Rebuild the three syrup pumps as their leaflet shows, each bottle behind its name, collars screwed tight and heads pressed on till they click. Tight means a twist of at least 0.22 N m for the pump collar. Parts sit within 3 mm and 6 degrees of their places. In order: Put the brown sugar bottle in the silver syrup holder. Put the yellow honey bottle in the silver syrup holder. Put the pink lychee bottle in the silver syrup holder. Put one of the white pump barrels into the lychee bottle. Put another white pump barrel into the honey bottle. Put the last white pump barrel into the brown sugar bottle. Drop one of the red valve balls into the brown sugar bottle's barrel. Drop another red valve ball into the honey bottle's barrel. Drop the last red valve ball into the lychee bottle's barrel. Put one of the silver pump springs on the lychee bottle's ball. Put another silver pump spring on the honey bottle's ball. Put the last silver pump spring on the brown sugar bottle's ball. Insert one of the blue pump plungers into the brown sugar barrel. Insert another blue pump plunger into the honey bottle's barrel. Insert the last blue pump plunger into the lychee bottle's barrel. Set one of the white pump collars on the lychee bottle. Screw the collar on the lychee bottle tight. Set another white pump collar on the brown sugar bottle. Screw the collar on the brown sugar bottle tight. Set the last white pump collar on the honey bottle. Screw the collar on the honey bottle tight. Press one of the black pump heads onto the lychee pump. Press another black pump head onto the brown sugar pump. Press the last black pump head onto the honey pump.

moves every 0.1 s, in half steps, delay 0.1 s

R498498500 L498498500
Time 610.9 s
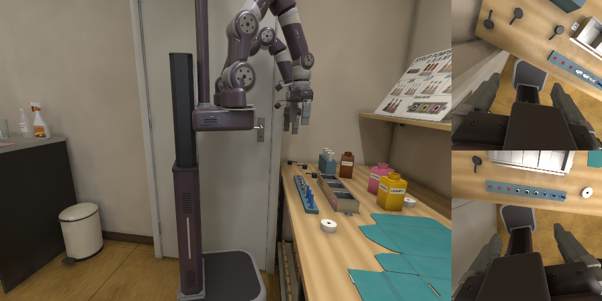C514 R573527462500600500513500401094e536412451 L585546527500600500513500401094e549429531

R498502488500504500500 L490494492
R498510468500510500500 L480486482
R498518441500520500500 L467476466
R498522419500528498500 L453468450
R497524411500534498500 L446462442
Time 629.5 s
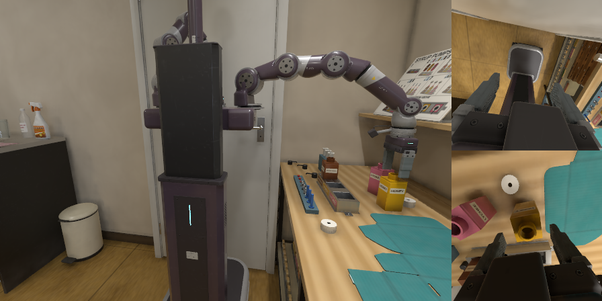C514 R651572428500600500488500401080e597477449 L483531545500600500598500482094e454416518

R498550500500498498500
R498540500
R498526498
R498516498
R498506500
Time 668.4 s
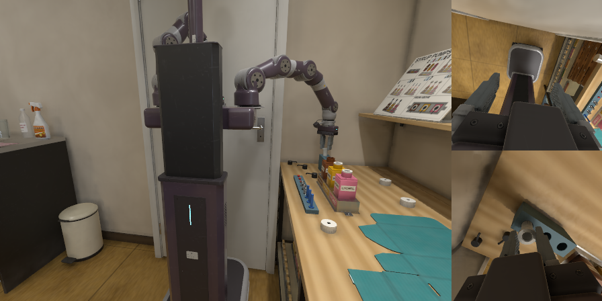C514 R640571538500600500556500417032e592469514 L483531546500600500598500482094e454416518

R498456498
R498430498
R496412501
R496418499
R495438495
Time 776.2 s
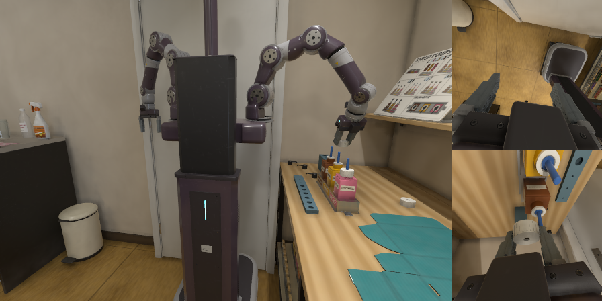C514 R622549475498588547400501494043e581446467 L389548551500600500598500481094e420434525

R477492498
hold
hold
hold
R502508520
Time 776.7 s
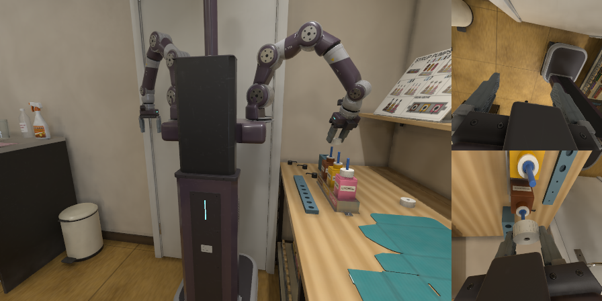C514 R618548474494588547401499489043e580445467 L389548551500600500598500481094e420434525

R505516538
R506518540
R505520534
R502524518
R499526506
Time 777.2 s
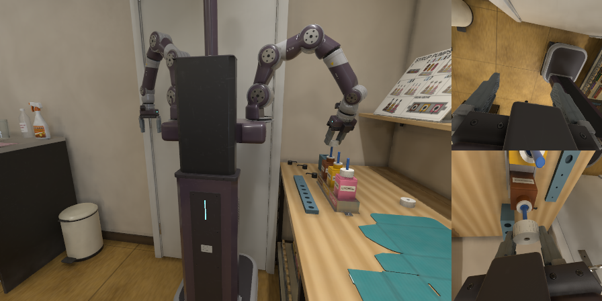C514 R619553483494588546401499489043e583448470 L389548551500600500598500481094e420434525

R500524500
R500522498
R500520500
R500516502
R500508500
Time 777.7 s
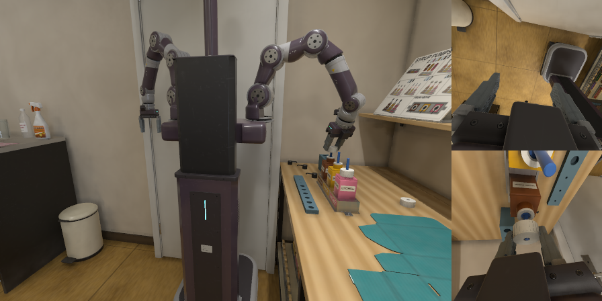C514 R619560483494588547401499489043e586452469 L389548551500600500598500481094e420434525

hold
hold
hold
R498514500
R498528500
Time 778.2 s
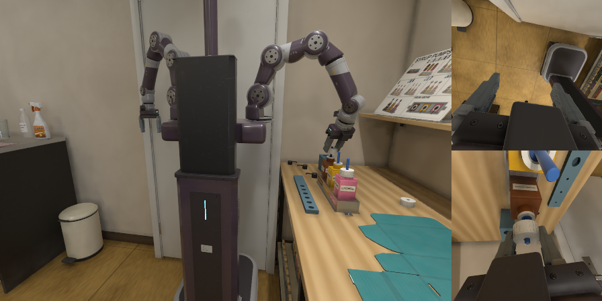C514 R619561483495588547401500489043e587453469 L389548551500600500598500481094e420434525

R500530500
R498524500500500498515
R498518500500500498500
hold
hold
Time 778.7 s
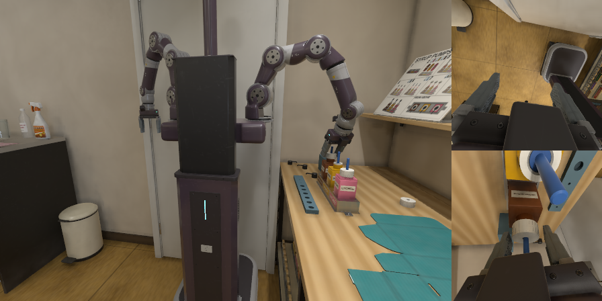C514 R618567483494588547401499489058e589457468 L389548551500600500598500481094e420434525

R500498500498500498500
R500500498487500496500
R499502496475500497500
R498504498469500498500
R499504496467500496500
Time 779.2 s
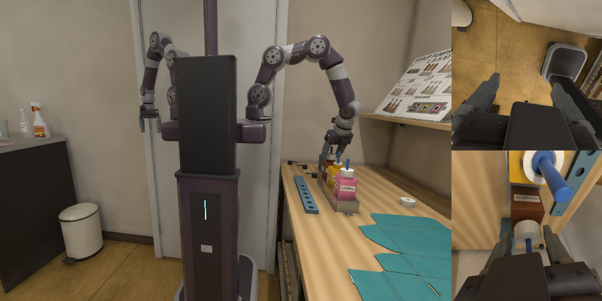C514 R619568482496594535401500489058e588454473 L389548551500600500598500481094e420434525

R501504494467500496500
R501502494467500496500
R499502496469500496500
R501500496473492495500
R500500498483456495500
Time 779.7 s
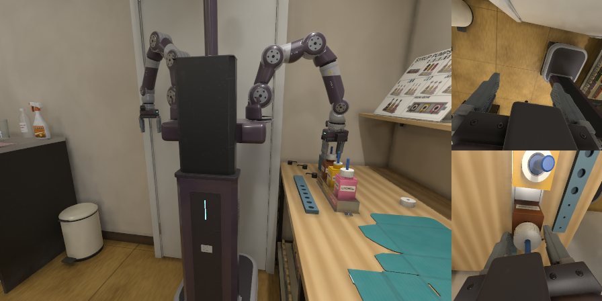C514 R619569480499600505401500488058e588450482 L389548551500600500598500481094e420434525

R498500500494420499500
R500498500498404500500
R500498498500398500500
R500500498500400500500
R500500500500402500500
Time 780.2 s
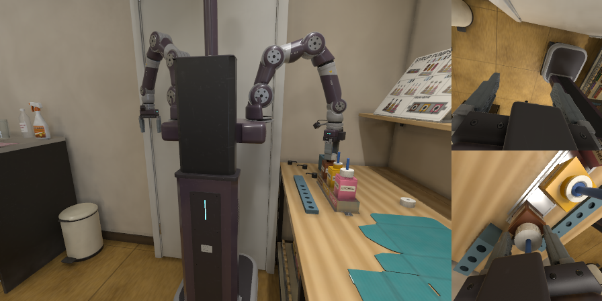C514 R619569480500600500440500420058e588450483 L389548551500600500598500481094e420434525

R498498500500400500500
R498498500500400500500
R500498500500400500500
R500498500500400500500
R500498500500400500500
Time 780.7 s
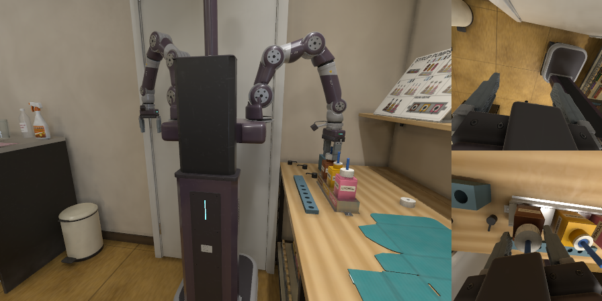C514 R619569480500600500532500405058e588449483 L389548551500600500598500481094e420434525

R500498500500400500500
R500500500500400500500
R500500500500400500500
R500500500500400498500
R500500500500406498500
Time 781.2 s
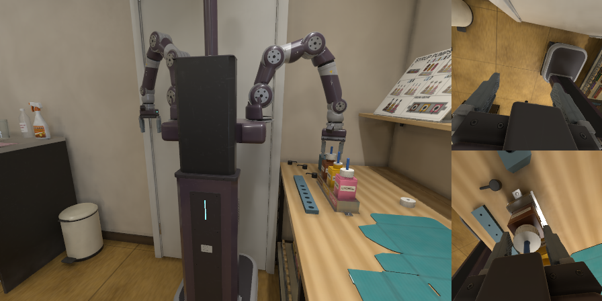C514 R619569480500600500596500473058e588450483 L389548551500600500598500481094e420434525

R498498500500444500500
R498498500500482500500
hold
hold
R500498500500458500500
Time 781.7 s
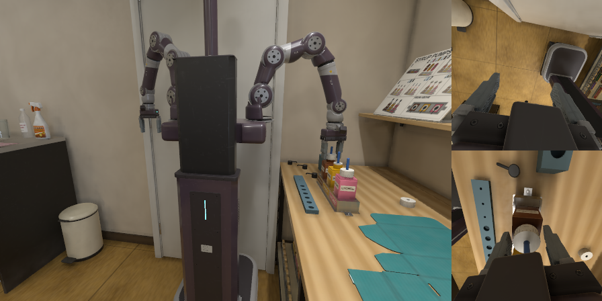C514 R619569480500600500600500508058e588449483 L389548551500600500598500481094e420434525

R500498500500414500500
R500500500500400500500
R500500500500400500500
R500498500500400500500
R498498500500408500500
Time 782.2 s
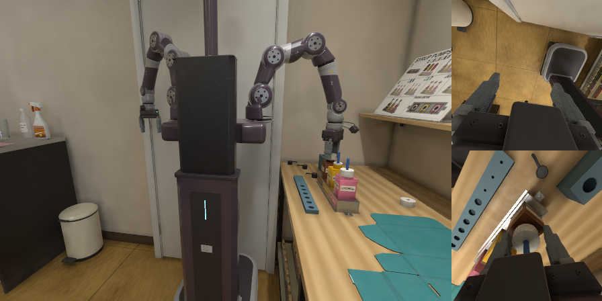C514 R619569480500600500563500578058e588450483 L389548551500600500598500481094e420434525

R498498500500442498500
hold
R500500500500498500500
R500500500500500502476
hold
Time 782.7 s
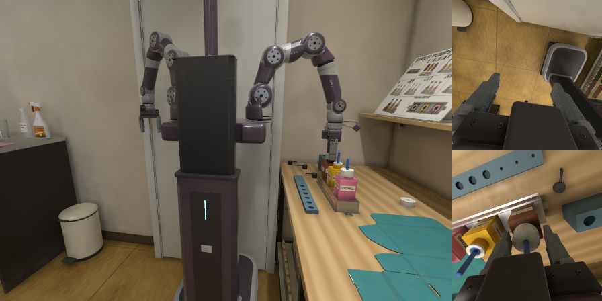C514 R619569480500600500531500595058e588450483 L389548551500600500598500481094e420434525

hold
hold
R500498500500508498500
R500498500500548498500
R500498500500588500500
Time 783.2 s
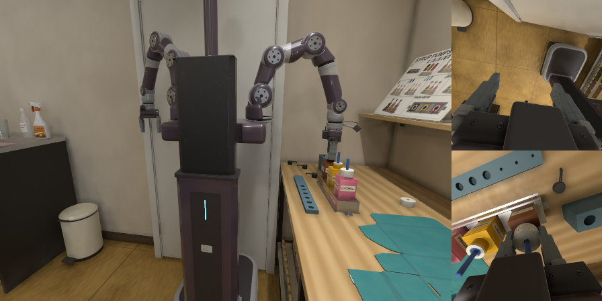C514 R619569480500600500538500592043e588449483 L389548551500600500598500481094e420434525

R500498500500606500500
R498500502500608500500
R498500502500606500500
R498500502500608500500
R498500500502610502500
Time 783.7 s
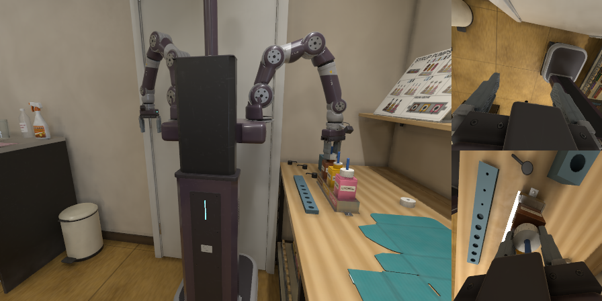C514 R619569480501600500599499516043e588449483 L389548551500600500598500481094e420434525

R498500500502606502500
R498500502502608502500
R498500502500608502500
R498500502502608502500
R496500503502608502500
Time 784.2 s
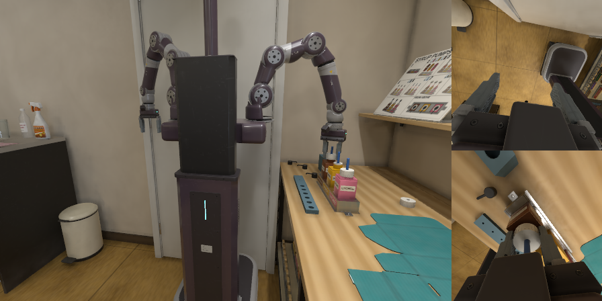C514 R619569480501600499564499423043e588449483 L389548551500600500598500481094e420434525

R496500503502608502500
R498500502502608502500
R498500502502608502500
R498500502502610500500
R500500502502608500500
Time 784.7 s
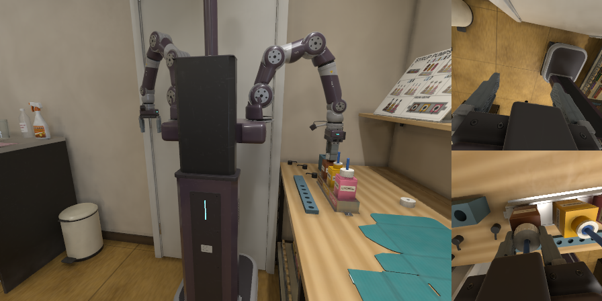C514 R619569480500600499465499406043e588450483 L389548551500600500598500481094e420434525

R500500502502608500500
R500498502502610500500
R500498502502608498500
R502500502502608498500
R500500502502608500500
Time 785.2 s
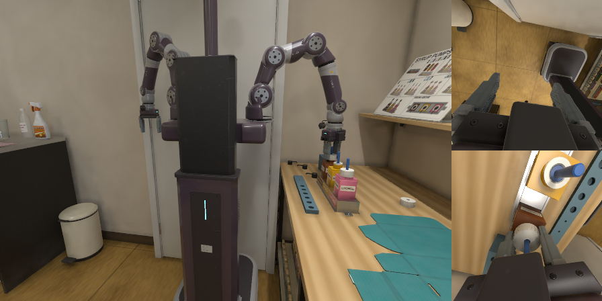C514 R619569480500600499401500483043e589450483 L389548551500600500598500481094e420434525

R500498502502608500500
R498498502500606498500
R498498502500608500500
R500500500500608500500
R500500500500608500500
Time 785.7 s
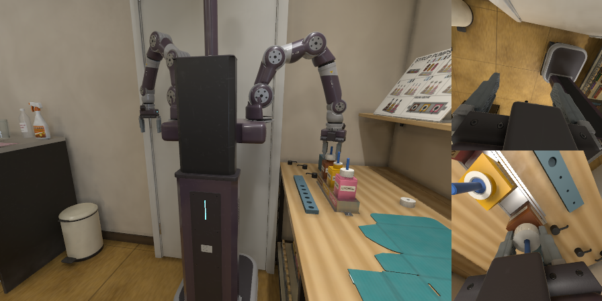C514 R619570480500600500435500576043e589450483 L389548551500600500598500481094e420434525

R498500500500602500500
R498500500500562500500
R498498502500520500500
hold
hold
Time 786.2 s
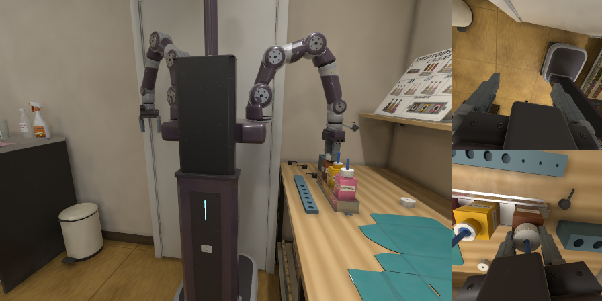C514 R619570480500600500490500599043e589450483 L389548551500600500598500481094e420434525

R500500500502498500515
R500500500502498500512
hold
hold
R498498500500494500500
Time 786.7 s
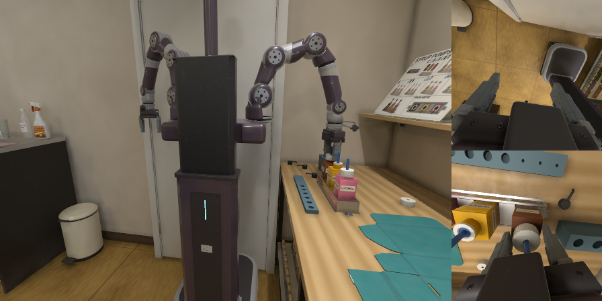C514 R619570480500600500489500599055e589450483 L389548551500600500598500481094e420434525

R498498500500454500500
R500498500500412500500
R500498500500396500500
R500500500500394500500
R500500500500392500500
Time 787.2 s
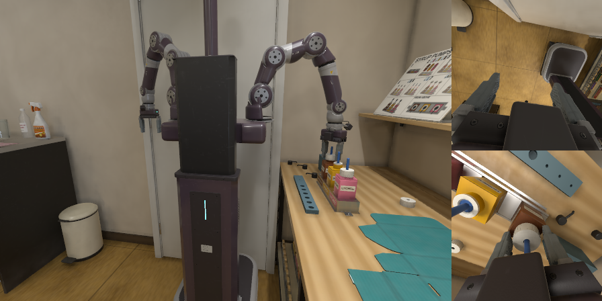C514 R619570480500600500430500572055e589450483 L389548551500600500598500481094e420434525

R498500500500392500500
R498498502500390500500
R500498502500392500500
R500498500500394500500
R500500500500392500500
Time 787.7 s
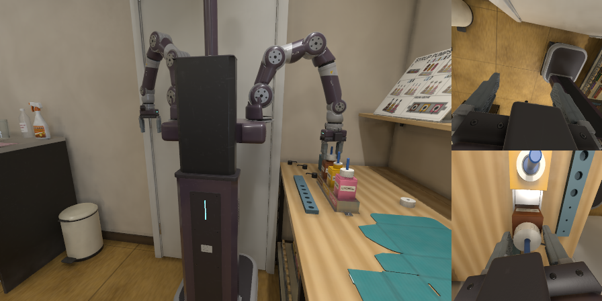C514 R619570480500600500403500475055e589450483 L389548551500600500598500481094e420434525

R500500500500392500500
R498498500500392500500
R498498498500394500500
R500498498500400500500
R500500500500438500500
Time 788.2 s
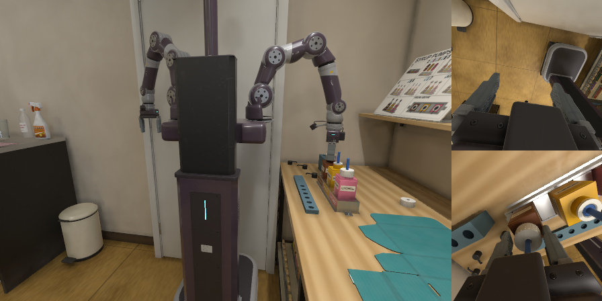C514 R619570480500600500471500404055e589450483 L389548551500600500598500481094e420434525

hold
hold
hold
R498498500500454500500
R498498500500408500500
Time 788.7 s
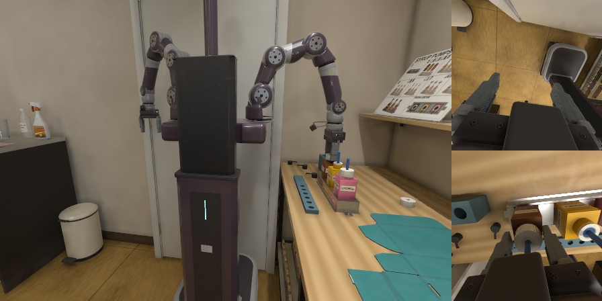C514 R619570480500600500495500400055e589450483 L389548551500600500598500481094e420434525

R500498500500394500500
R500498500500390500500
R500500500500392500500
R500500500500392500500
R500498500500392500500
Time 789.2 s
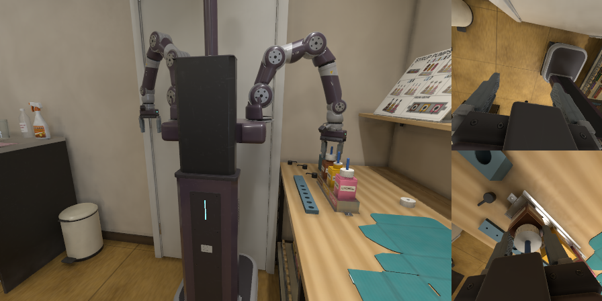C514 R619570480500600501583500444055e589450483 L389548551500600500598500481094e420434525

R500498500500394500500
R498498500500392498500
R498500500500392498500
R500500500500392500500
R500500500500392500500
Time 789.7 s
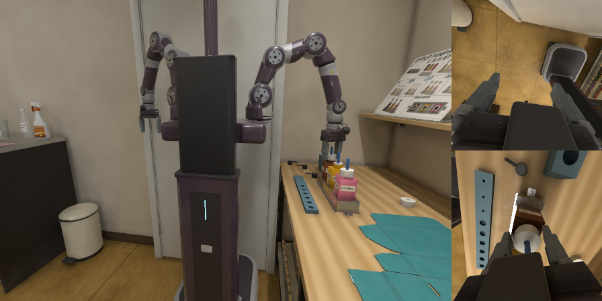C514 R619570480500600500590500544055e589450483 L389548551500600500598500481094e420434525

R500498500500394500500
R500498500500402500500
R500498500500438500500
R498500500500480500500
hold
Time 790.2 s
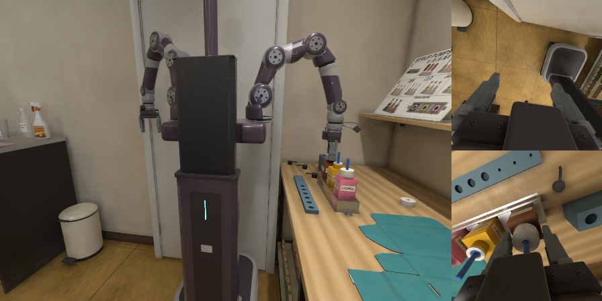C514 R619570480499600500532500595055e589450483 L389548551500600500598500481094e420434525

R498498500500500500480
R500498500
hold
hold
R500498500500508498500
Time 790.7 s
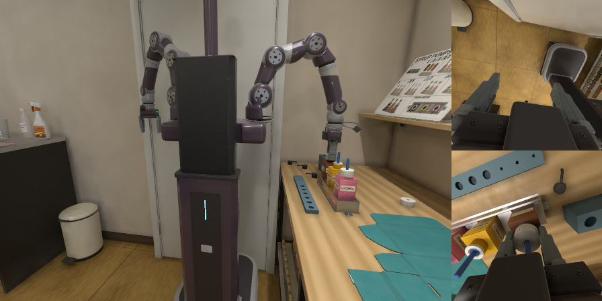C514 R619570480499600500531500595043e589450483 L389548551500600500598500481094e420434525

R500500500500548498500
R500500502500588500490
R500500500500606500500
R500500500500606500500
R498500500500608500500
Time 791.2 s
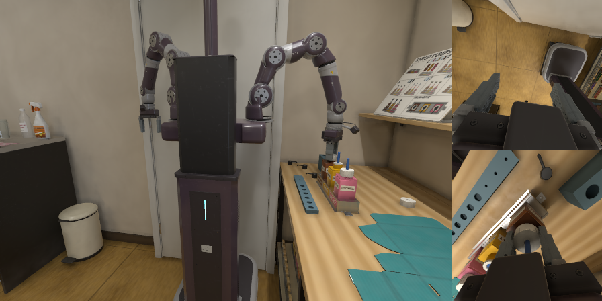C514 R619570480500600500583500555043e589450483 L389548551500600500598500481094e420434525

R498500502500610500500
R498498502500608500500
R500498500502608502500
R500498500502606502500
R500500502500608500500
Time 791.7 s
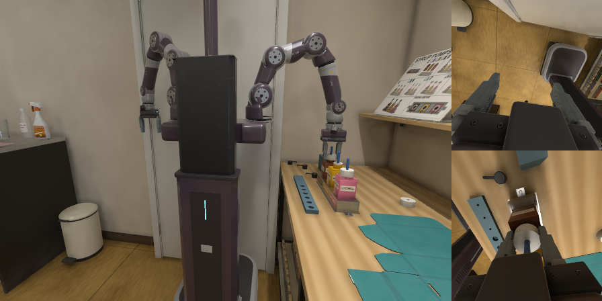C514 R619570480500600500590500455043e589450483 L389548551500600500598500481094e420434525

R498500502500608500500
R498500502502608500500
R498500502502608500500
R500500502502608500500
R500500502502608500500
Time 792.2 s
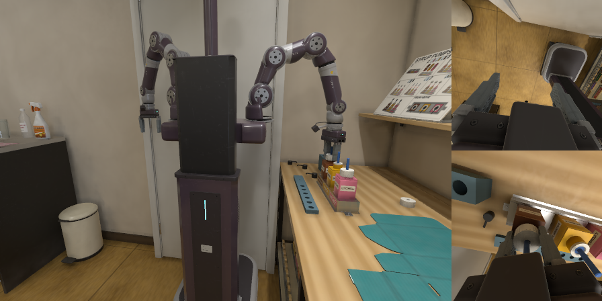C514 R619570480500600499507499400043e589450483 L389548551500600500598500481094e420434525

R501500504502608500500
R501500504502608500500
R501500504502608500500
R501500504504606497500
R500500502502608498500
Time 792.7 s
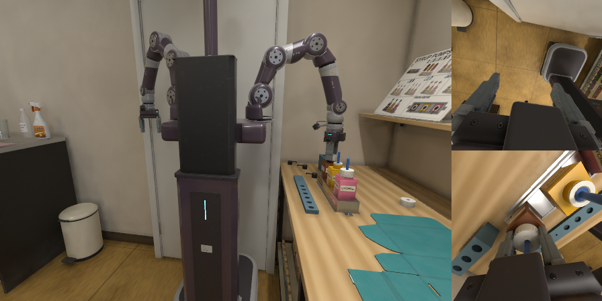C514 R619570480499600499417499444043e589450483 L389548551500600500598500481094e420434525

R500500502502610498500
R500500502502610498500
R500500502500608500500
R500500502500606500500
R500498502500608498500
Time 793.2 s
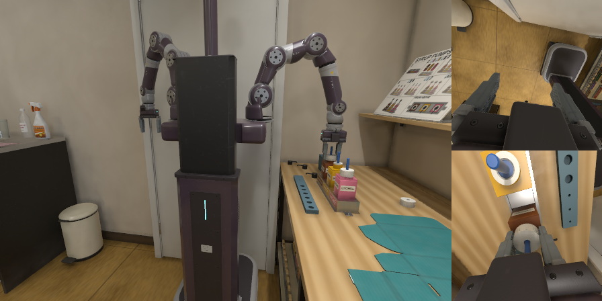C514 R619570480499600500410499544043e590450483 L389548551500600500598500481094e420434525

R500498502500608500500
R500498500502608500500
R500498500502600500500
R500498502500562500500
R500498502500520500500
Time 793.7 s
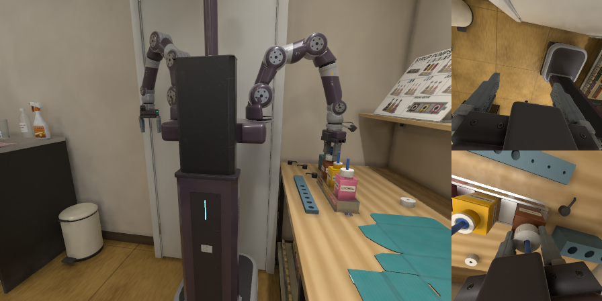C514 R619570480500600500486500599043e590450483 L389548551500600500598500481094e420434525

hold
hold
R498498502500500500515
R498498502500500500512
hold
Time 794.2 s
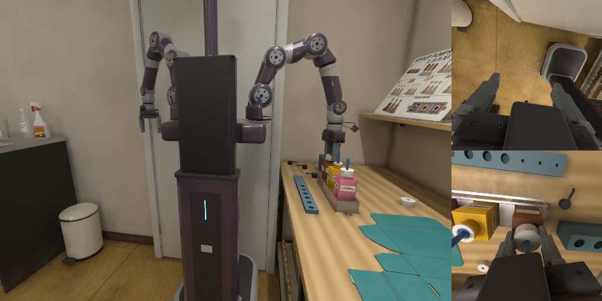C514 R619570480499600500490500599058e590450483 L389548551500600500598500481094e420434525

hold
R500500498500474500500
R500500498500430500500
R500498500502402500500
R500498500502392500500
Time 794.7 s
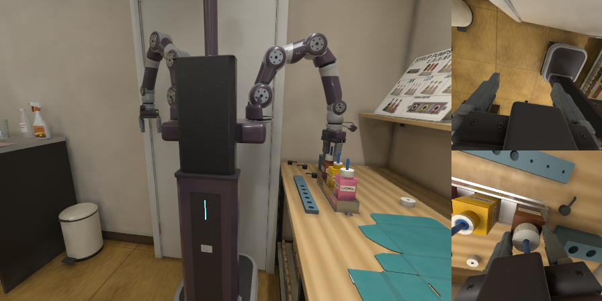C514 R619570480499600500455500590055e590450483 L389548551500600500598500481094e420434525

R498500500500392498500
R498500502500392498500
R500498502500392500500
R500498500500392502500
R500500498500394500500
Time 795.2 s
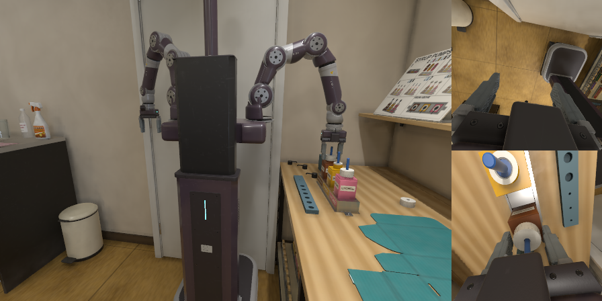C514 R619570480500600500400500506055e590450483 L389548551500600500598500481094e420434525

R500500498500392500500
R498498500500392500500
R500498502500392500500
R500498500500394500500
R500498500500392500500
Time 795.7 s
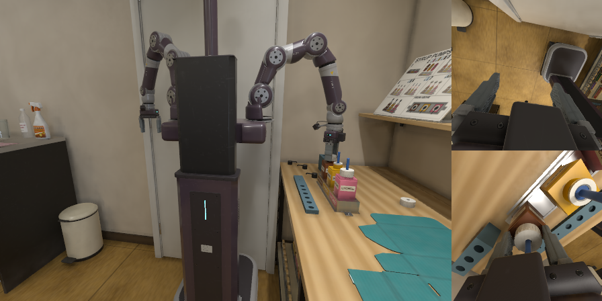C514 R619570480500600500444500417055e590450483 L389548551500600500598500481094e420434525

R500498500500416500500
R498500500500460500500
R498500500
hold
R500498500
